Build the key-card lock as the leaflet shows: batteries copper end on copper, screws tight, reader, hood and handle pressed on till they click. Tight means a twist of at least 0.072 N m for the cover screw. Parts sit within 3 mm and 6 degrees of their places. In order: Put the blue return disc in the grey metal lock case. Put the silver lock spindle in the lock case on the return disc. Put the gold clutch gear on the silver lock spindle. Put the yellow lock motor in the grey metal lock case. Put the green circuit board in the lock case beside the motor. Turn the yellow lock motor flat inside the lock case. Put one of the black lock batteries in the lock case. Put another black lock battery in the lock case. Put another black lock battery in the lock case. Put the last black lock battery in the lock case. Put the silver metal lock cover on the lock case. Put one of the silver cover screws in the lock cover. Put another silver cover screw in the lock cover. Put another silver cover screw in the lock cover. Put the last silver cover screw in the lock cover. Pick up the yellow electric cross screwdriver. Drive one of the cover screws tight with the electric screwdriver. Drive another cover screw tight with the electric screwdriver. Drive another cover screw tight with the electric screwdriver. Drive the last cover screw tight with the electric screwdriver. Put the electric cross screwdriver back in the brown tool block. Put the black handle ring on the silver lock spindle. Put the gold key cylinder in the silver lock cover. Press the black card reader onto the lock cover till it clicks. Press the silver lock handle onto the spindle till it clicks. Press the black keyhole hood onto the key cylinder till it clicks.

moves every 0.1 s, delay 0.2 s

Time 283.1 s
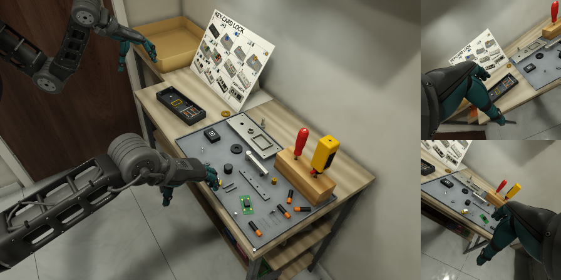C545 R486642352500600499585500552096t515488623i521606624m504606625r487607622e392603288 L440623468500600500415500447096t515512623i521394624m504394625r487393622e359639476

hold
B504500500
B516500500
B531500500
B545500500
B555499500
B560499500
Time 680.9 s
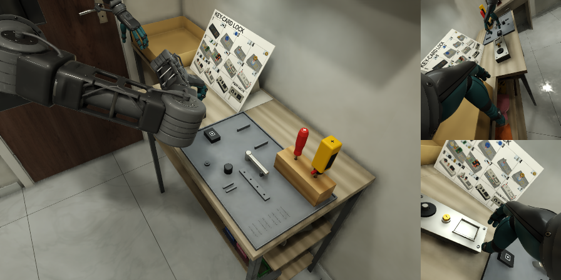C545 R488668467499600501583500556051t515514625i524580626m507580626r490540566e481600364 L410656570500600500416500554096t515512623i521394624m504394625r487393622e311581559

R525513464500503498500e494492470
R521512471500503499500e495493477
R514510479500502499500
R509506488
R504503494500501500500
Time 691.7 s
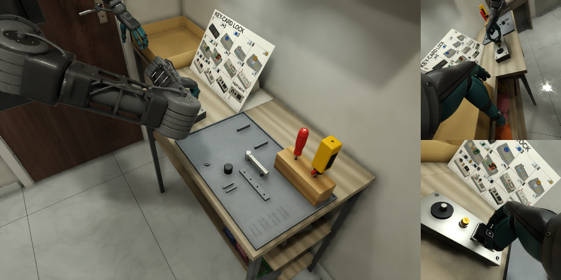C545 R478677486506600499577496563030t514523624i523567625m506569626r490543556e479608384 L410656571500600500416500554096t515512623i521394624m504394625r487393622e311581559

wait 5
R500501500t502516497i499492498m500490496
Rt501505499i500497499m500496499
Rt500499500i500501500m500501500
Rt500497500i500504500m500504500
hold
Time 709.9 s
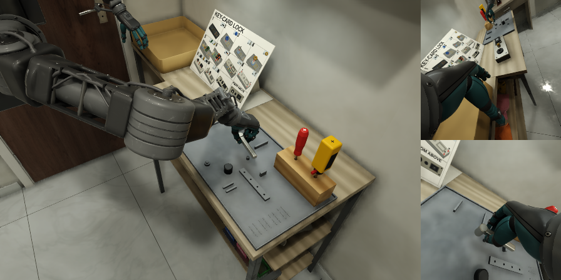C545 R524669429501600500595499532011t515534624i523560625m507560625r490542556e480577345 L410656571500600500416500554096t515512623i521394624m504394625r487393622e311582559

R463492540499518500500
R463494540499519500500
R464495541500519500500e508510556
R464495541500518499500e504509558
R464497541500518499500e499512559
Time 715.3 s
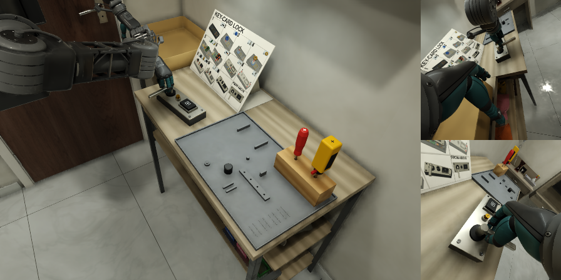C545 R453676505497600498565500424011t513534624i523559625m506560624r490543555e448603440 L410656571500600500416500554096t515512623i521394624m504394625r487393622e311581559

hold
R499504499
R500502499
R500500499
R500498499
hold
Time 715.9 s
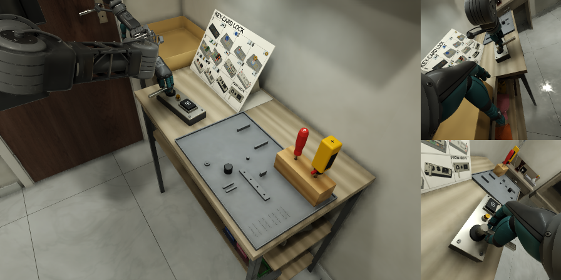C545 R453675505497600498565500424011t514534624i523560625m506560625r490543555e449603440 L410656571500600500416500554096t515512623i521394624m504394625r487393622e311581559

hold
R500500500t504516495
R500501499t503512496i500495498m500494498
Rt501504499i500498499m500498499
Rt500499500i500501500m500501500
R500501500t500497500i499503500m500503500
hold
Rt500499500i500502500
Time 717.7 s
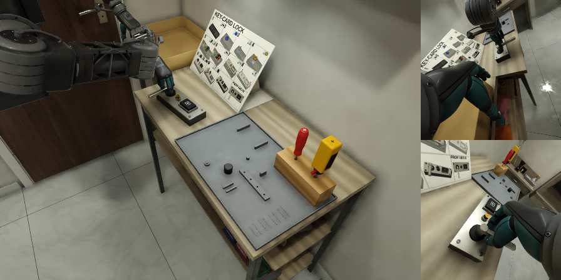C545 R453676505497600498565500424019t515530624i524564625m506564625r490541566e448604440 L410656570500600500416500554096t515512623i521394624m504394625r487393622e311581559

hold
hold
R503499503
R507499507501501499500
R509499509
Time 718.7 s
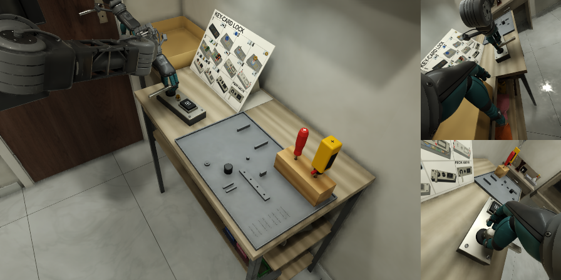C545 R457675509498600499564501423032t515523624i524571625m506570625r490541566e446602442 L410656570500600500416500554096t515512623i521394624m504394625r487393622e311581559

hold
Rt500505500i500496500m500496500
Rt500504500i500496500m500496500
Rt500504500i500496500m500496500
Rt500504500i500496500m500495500
Rt500499500i500496500m500495500
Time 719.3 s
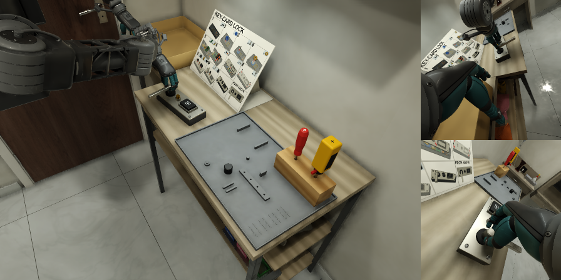C545 R457675509498600499564501423020t515529624i524565625m506565625r490541566e446602442 L410656570500600500416500554096t515512623i521394624m504394625r487393622e311581559

Ri500496500m500498500
Ri499496500m500501500
Rt500502500i499500500m500499500
Rt501509498i499498499m500496498r500500499
Rt501513497i499495498m500493498r500500497
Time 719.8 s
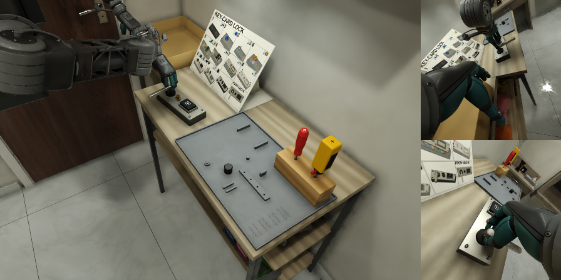C545 R457675509499600499564501423017t515529625i524561625m506562626r490541566e446602442 L410656570500600500416500554096t515512623i521394624m504394625r487393622e311581559

Rt501513496i499493498m500493497
Rt501514496m500493497r500500497
Ri499493498r500500497
Rt501514496m499493497
Rm499492497r500500497
R500499500t501515496
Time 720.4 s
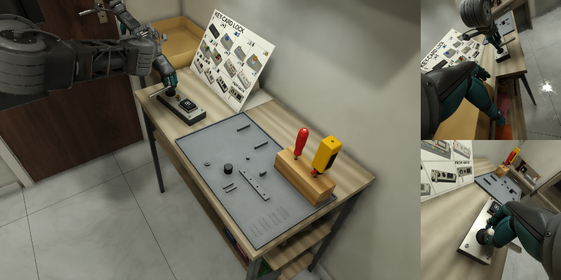C545 R457675509498600499564501423014t515531624i524560625m507561625r490541561e446602442 L410656570500600500416500554096t515512623i521394624m504394625r487393622e311581559

Rt501516495r500501497
hold
Rt501518494i498492497m500491496r500501498
Rt501519494i498491497r500501499
R500499500r500501499
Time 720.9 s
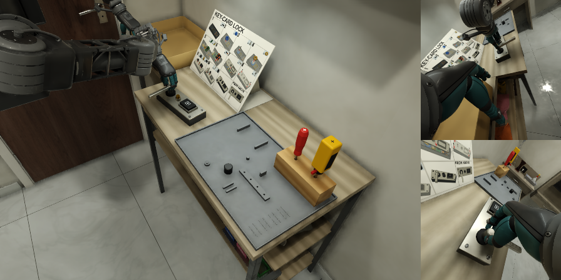C545 R457675509498600499564501423014t515531624i523560625m506560625r490543556e446602442 L410656570500600500416500554096t515512623i521394624m504394625r487393622e311581559

Rm499490496
hold
R500500500
Rt501514496i499493498m500493497
Rt500505499i500498499m500498499
Rt500499500i500501500m500501500
Rt500497500i500503500m500503500
Rt500495500i500505500m500505500
Rt500494500i500507500m500507500r500498504
Rt500497500i500505500m500505500r500499505
Rr500499505
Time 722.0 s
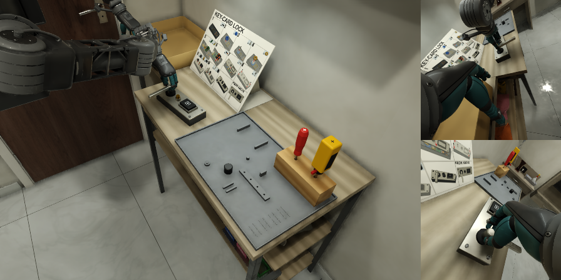C545 R457675509498600499564501423023t515527625i524564625m506565626r490543556e446602442 L410656570500600500416500554096t515512623i521394624m504394625r487393622e311581559

R500498500t500501500r500499506
R501484499m501500500
R503470495500498500500t500495500i500506500m501505500e521487493
R511472481500494500500t500494500i500507500m500506500r500500501e537487479
R519484467499490500500i500505500r500500501e545492465
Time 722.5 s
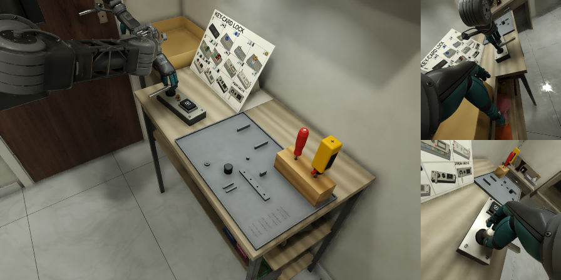C545 R457671508498600500564501424029t515525625i524568625m506569626r490540565e450600441 L410656570500600500416500554096t515512623i521394624m504394625r487393622e311581559

R524492457499487500500e547494455
R525495454499485501500e544494450
R525496453500485501500e539491449
R525499453499485501500e533490449
R525499453499485500500e529488446
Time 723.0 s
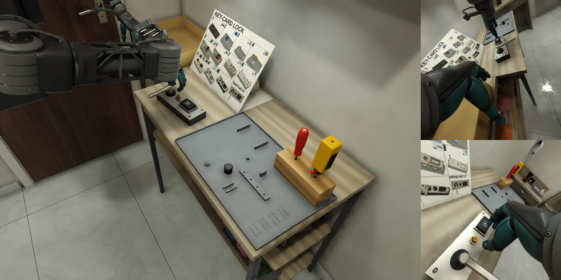C545 R468663490499600500579501439040t515519625i524575625m506575626r490540566e473596418 L410656571501600500416500554096t515512623i521394624m504394625r487393622e311581559

R525501453499485501500e524487446
R526501453500485501500e520485443
R526503454500485501500e515486442
R525504454500485500500e510486441
R525506454500485500500e505486440
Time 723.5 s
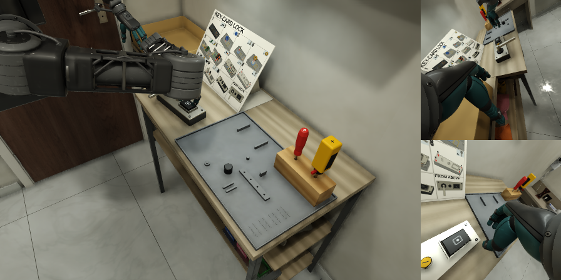C545 R481663465499600500593501463040t515519625i524575625m506575626r490540566e485589389 L410656571501600500416500554096t515512623i521394624m504394625r487393622e311582559

R525507454500485500500e500486440
R525508454500485501500
R525509454500485501500
R525510454500486500500
R524512455500486500500
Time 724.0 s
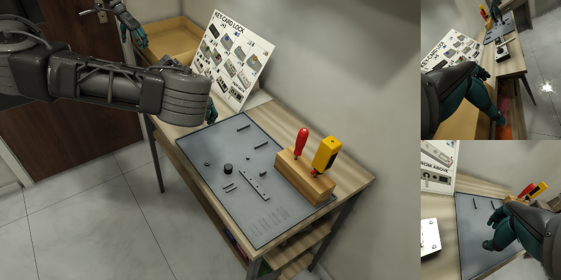C545 R495666441498600499600502491040t515519625i524575625m506575626r490540566e484582357 L410656570501600500416500554096t515512623i521394624m504394625r487393622e311581559

R525513455501485500500e479490452
R525514455501485500500e477491456
R524513457501486500500
R518511466500489500500
R513507476500493500500
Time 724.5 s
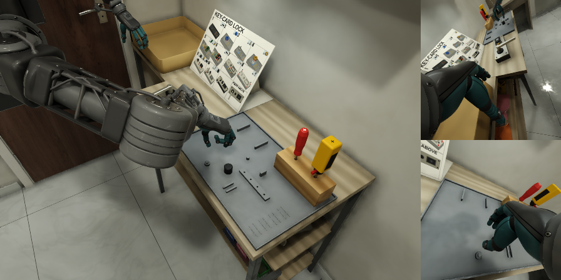C545 R509674415499600499598502520040t515519625i524575625m506575626r490540566e473579332 L410656570501600500416500554096t515512623i521394624m504394625r487393622e311581559

R508505487500496500500
R504503493500498500500
R502501497
hold
hold
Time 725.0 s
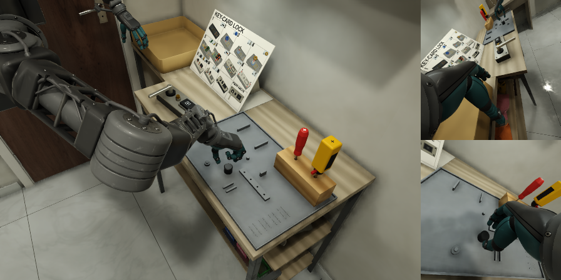C545 R513676407499600499596502528040t515519625i524575625m506575626r490540566e469578327 L410656570500600500416500554096t515512623i521394624m504394625r487393622e311581559

R500500500
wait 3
R502511500500499499500
R503521500
R502523500500500499500
R502518501
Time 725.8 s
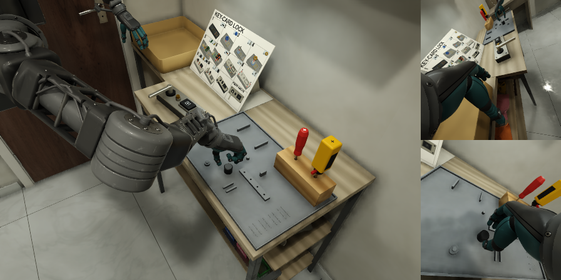C545 R514680407499600499596501528040t515519625i524575625m506575626r490540566e470580328 L410656570500600500416500554096t515512623i521394624m504394625r487393622e311581559

R501511500
R500505500
hold
hold
Rt500507500i500495500m500494500
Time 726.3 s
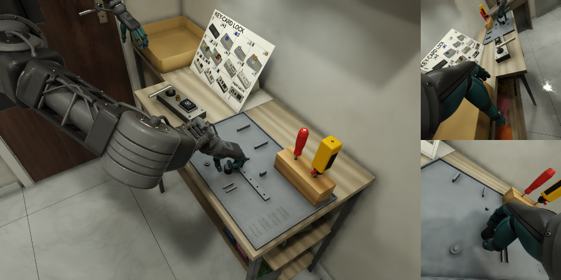C545 R515686407500600499596500528040t515519625i524575625m506575626r490540566e471582331 L410656570500600500416500554096t515512623i521394624m504394625r487393622e311581559

hold
Rt500506500i500495500m500494500
Rt500505500i500495500m500494500
Rt500505500i500495500m500494500
Rt500505500i500495500m500494500
Rt500504499i500499500m500498499
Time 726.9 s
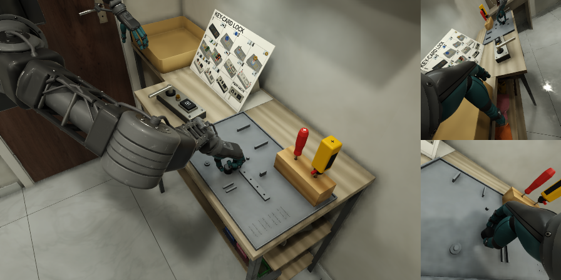C545 R515686407500600499596500528025t515527625i524568625m506566626r490540566e471582331 L410656570500600500416500554096t515512623i521394624m504394625r487393622e311581559

Rt501512496i499496498m500495497r500500498
R500500500t502519494i499492498m500492496r500500497
R500495500t502520493i498490497m500490495r500500497
R500489500m500489496r500500497
R500480500t501519494i498490497r500500497
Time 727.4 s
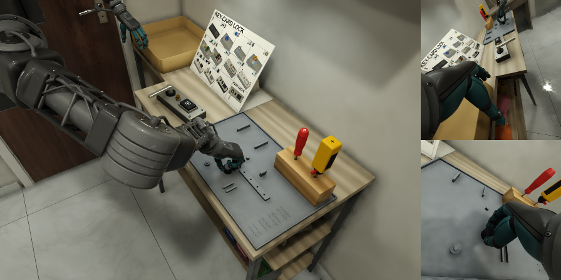C545 R515686407500600499596500528021t515530624i524566625m506565625r490540564e471582330 L410656570500600500416500554096t515512623i521394624m504394625r487393622e311581559

R500474501r500500497
R500478501r500500497
R500487500
R500494500r500501497
hold
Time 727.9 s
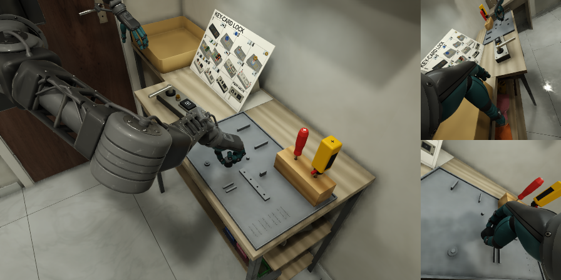C545 R515676407500600499596500528021t515529624i524566625m506565625r490540559e468579326 L410656570500600500416500554096t515512623i521394624m504394625r487393622e311581559

hold
Rr500501499
hold
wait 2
R490494520500497499500e509498511
R479489540500495499500e516498519
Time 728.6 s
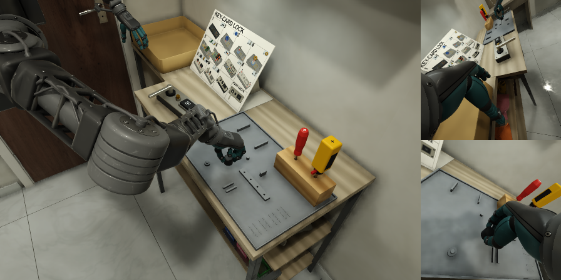C545 R515675407500600499596500528021t515529624i524566625m506565625r490542556e468578326 L410656570500600500416500554096t515512623i521394624m504394625r487393622e311581559

R474486551501494500500e520500528
R473488549500494501500e520500530
R474489548500493500500e520500533
R474491549500493500500
R474493550500493500500
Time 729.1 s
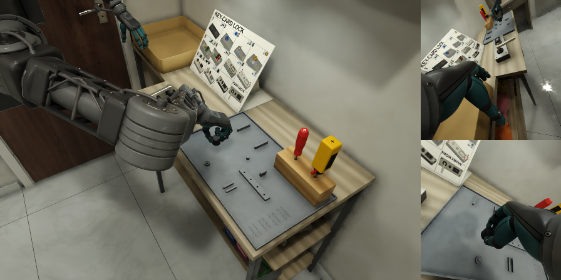C545 R501668433501600500592499539021t515529624i524566625m506565625r490542556e478578340 L410656570500600500416500554096t515512623i521394624m504394625r487393622e311582559

R473495550500493500500
R473497549500493500500e514504546
R474498549501494500500e511504549
R474500550501494500500e508505551
R474503550500493500500e505507549
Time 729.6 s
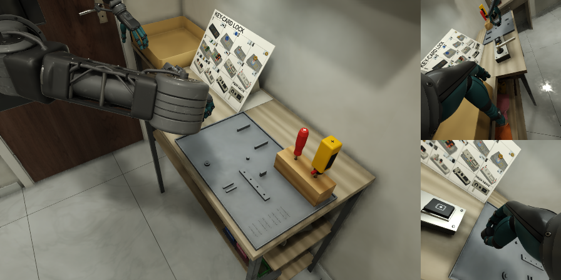C545 R488666457501600500587499549021t515529624i524566625m506565625r490542556e486581363 L410656570500600500416500554096t515512623i521394624m504394625r487393622e311581559

R474504550500493500500e501510549
R474506549500493500500e497511549
R474508549500493500500e494511549
R475508548501494500500e491510547
R479508539501495500500
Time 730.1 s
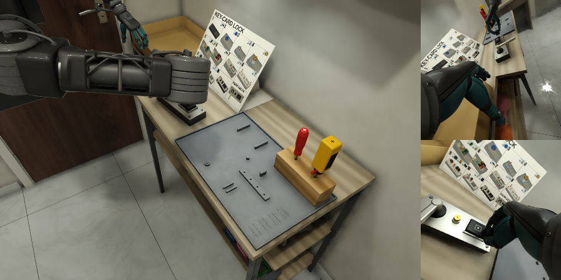C545 R474669483500600500580500559021t515529624i524566625m506565625r490542556e485586390 L410656570500600500416500554096t515512623i521394624m504394625r487393622e311581559

R485506528501496500500
R491504517
R495502510500499500500t500519494i499490497r500501500
hold
R499500501
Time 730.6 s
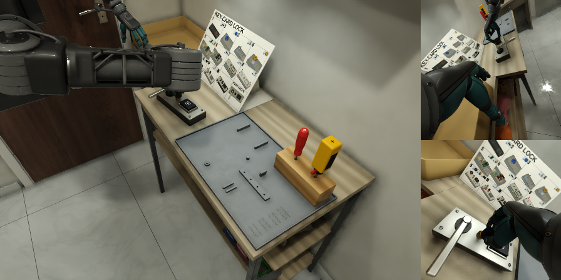C545 R467672498500600500577500564021t515530624i524566625m506565625r490543556e482590403 L410656571500600500416500554096t515512623i521394624m504394625r487393622e311582559

R500500500
hold
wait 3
R500500501
hold
R500500502501500500500
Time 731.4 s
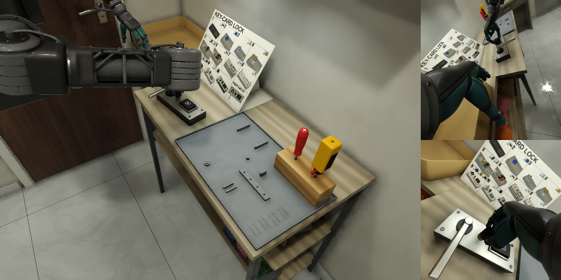C545 R467672498500600500577500564020t514530624i524565625m506565626r490543556e481590403 L410656570500600500416500554096t515512623i521394624m504394625r487393622e311582559

R500501502
R500504501
R500507500
Rt502518494
hold
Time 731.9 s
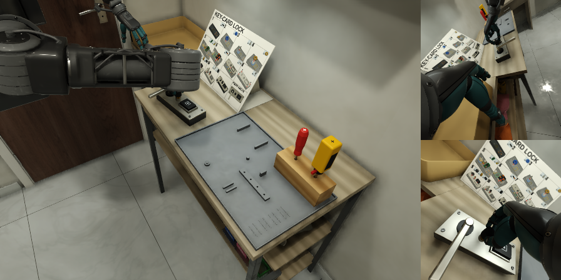C545 R467674498500600501577499564020t514530624i524565625m506565626r490543556e481591404 L410656571500600500416500554096t515512623i521394624m504394625r487393622e311582559

hold
R500504500
R500508500
R499510500e498502504
R500508500
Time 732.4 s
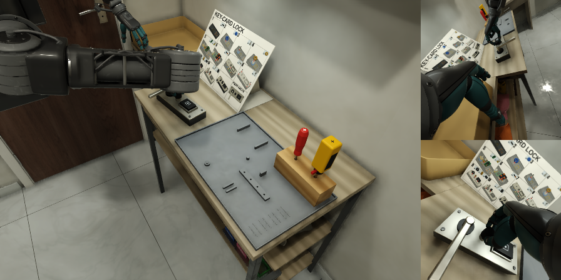C545 R467675498500600501577499564021t515529624i524565625m506565626r490543556e481592404 L410656570500600500416500554096t515512623i521394624m504394625r487393622e311582559

R501506501
R500506500
R500505500
R500505500
R500505500
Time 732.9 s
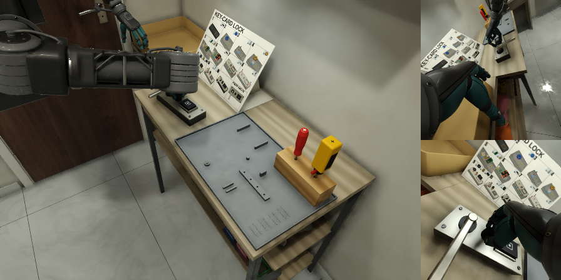C545 R467678499500600501577499564020t515529624i524565625m506564625r490543556e480593405 L410656570500600500416500554096t515512623i521394624m504394625r487393622e311581559

hold
hold
R500505499t503520494i498493498m500492497
R500506499
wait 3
R500504499
R500503499
R500501499
R500500500
R500500500
hold
